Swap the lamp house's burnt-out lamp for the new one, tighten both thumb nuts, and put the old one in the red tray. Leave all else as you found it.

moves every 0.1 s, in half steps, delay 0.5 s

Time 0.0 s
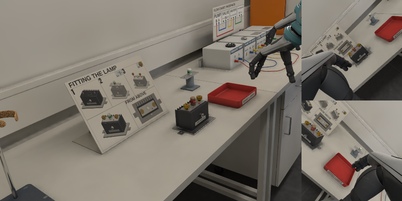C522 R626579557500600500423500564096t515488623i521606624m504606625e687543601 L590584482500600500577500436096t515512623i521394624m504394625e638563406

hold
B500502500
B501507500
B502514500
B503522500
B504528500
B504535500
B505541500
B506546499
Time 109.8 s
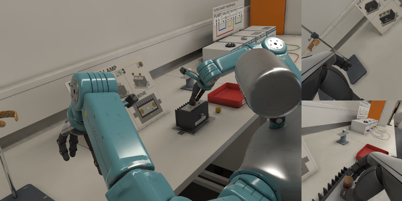C522 R532622539457587525549500587030t515524624i524569625m506570625e606578534 L456592396500600500577500436096t515512623i521394624m504394625e504578323

Rt500502499i500498499m500499499
Rt501509497i499495498m500497498
Rt501517495i498492497m500493497
Rt502519494i498491497m499492497
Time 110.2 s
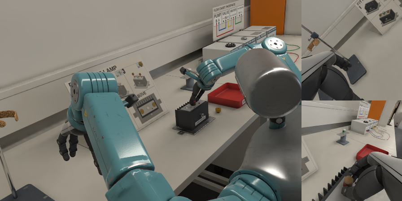C522 R532622539457587525549500587018t515530624i524563626m506563625e606578534 L456592396500600500577500436096t515512623i521394624m504394625e504578323

Rt502519494i498490497m499492497
Rm499491497
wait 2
R500490500
R500478500
R500464500
R500454500
R500442500
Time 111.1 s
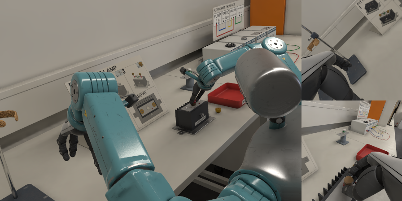C522 R532622539457587525549500587014t515532624i523561625m506561625e606578534 L456592396500600500577500436096t515512623i521394624m504394625e504578323

R498434500
R498430500498500500500e505470480
R500432502497498496500
R507444509494490487500
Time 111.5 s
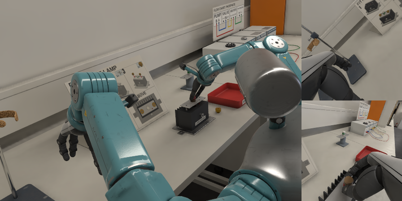C522 R532616539457587525549500587014t515532624i523561625m506561625e606577533 L456592396500600500577500436096t515512623i521394624m504394625e504578323

R514462520486484480500
R523482537485482476500
R534498547485482472500
R540512551485480472500
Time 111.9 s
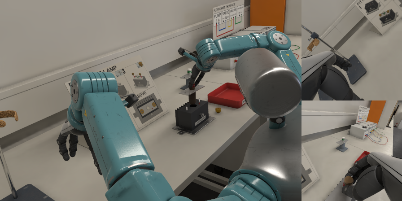C522 R532604539457587524549500587014t515532624i523561625m506561625e607572530 L456592396500600500577500436096t515512623i521394624m504394625e504578323

R540518553485480472500
R542520554488480470500
R542520552490480470500e515510508
R542518550490480470500
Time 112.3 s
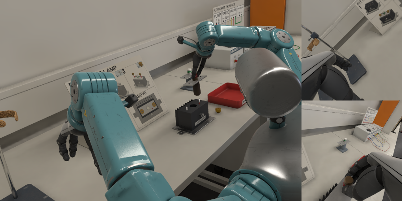C522 R536596545469595511539502592014t515532624i523561625m506561625e608570529 L456592396500600500577500436096t515512623i521394624m504394625e504578323

R542518550492480469500
R540522551492480469500
R540522551492480469500
R540520547494478469500t501518494m500492496
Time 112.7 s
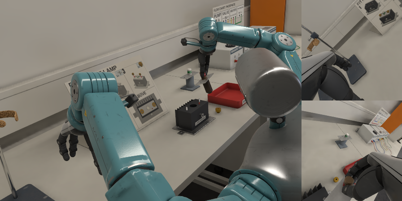C522 R546600555490599498526505596014t515532624i523561625m506561625e612574532 L456592396500600500577500436096t515512623i521394624m504394625e504578323

R541520545496478469500
R541520545498478469500e504502502
R541518545498478469500
R541518545498478469500
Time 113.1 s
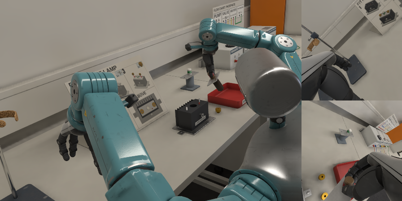C522 R556604566514599491513508599014t515532624i523561625m506561625e614577534 L456592396500600500577500436096t515512623i521394624m504394625e504578323

R541522545500480468500
R539522545500478468500
R537522543502478470500
R533530539504478470500
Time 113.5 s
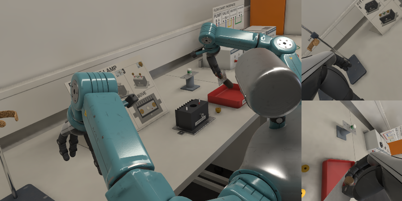C522 R565608576537592492498510600014t515532624i523561625m506561625e615579535 L456592396500600500577500436096t515512623i521394624m504394625e504578323

R526538534504478468500
R519544525504478470500
R514546516504480472500e507512505
R509542507505482476500
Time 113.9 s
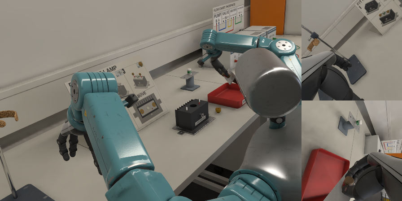C522 R575612586559581498485513598014t515532624i523561625m506561625e616581536 L456592396500600500577500436096t515512623i521394624m504394625e504578323

R502536502504486482500
R500528500502490488500
R500520500501494492500
hold
